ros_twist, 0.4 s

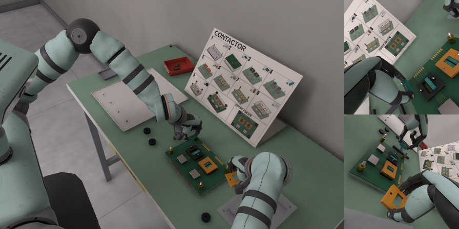R 603 -207 939, 0 0 -100, 25 97 0, 38, tips 12 14 104, 18 64 105, 2 65 106. L 574 -6 948, 1 0 -100, -100 -4 -1, 15, tips 13 -20 104, 13 -57 105, 6 -38 52. Base. Camera 211 -488 1647, 36 61 -70, 86 -51 0

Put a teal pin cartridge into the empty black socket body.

right_twist: {linear: {x: 0.000, y: 0.000, z: 0.000}, angular: {x: 0.00, y: 0.00, z: 0.00}}
right_gripper: {position: 0.023}
right_thumb: {thumb_x: 0.000, thumb_y: 0.000, thumb_z: 0.000}
right_index: {index_x: 0.000, index_y: 0.000, index_z: 0.000}
right_middle: {middle_x: 0.000, middle_y: 0.000, middle_z: 0.000}
left_twist: {linear: {x: -0.001, y: -0.045, z: -0.075}, angular: {x: 0.00, y: 0.01, z: 0.05}}
left_gripper: {position: 0.000}
left_thumb: {thumb_x: 0.000, thumb_y: 0.000, thumb_z: 0.000}
left_index: {index_x: 0.000, index_y: 0.000, index_z: 0.000}
left_middle: {middle_x: 0.000, middle_y: 0.000, middle_z: 0.000}
cmd_vel: {linear: {x: 0.000, y: 0.000}, angular: {z: 0.000}}
